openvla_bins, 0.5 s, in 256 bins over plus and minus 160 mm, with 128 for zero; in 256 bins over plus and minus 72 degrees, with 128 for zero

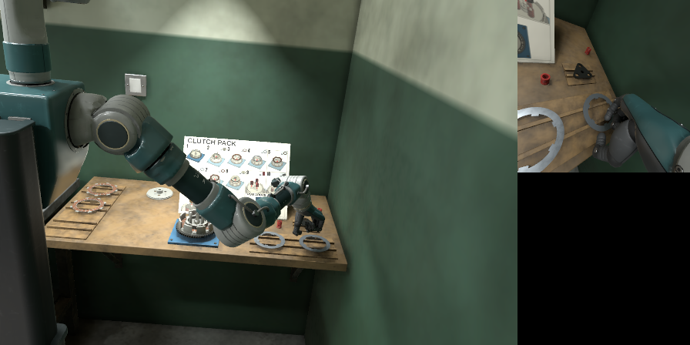R 152 209 1355, -14 93 33, 76 -11 64, 14, tips 18 27 107, 17 68 108, 6 43 74, -10 40 66, -21 39 60. Base. Camera 757, 9 -92 -38

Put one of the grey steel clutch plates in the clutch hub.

132 160 155 127 147 136 37 128 128 128 128 128 128 128 128 128 128 128 128 128 128 128 128 128 128
